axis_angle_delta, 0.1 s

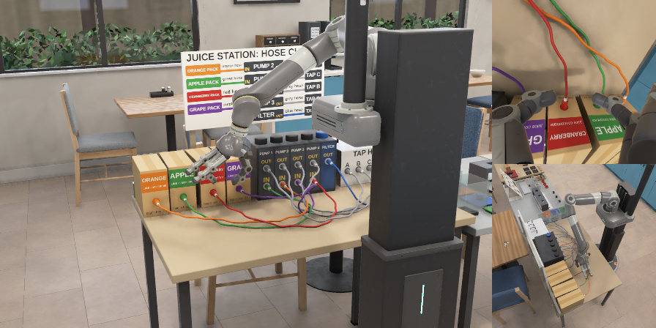R 496 337 932, 15 26 -95, -21 95 23, 57, tips 0 -41 165, 30 124 157, 0 40 168, -30 124 157. Base. Camera -1181 764 1508, 92 -28 -29, -30 -96 -2

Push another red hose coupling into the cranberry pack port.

position: -3.7 0.0 3.1; rotation: -0.80 0.44 0.41 4.3; gripper: 6.0; thumb: 0.0 -0.1 0.1; index: 0.0 0.0 0.0; middle: 0.0 0.1 0.1; ring: 0.0 0.0 0.0
base: 0.0 0.0 0.0
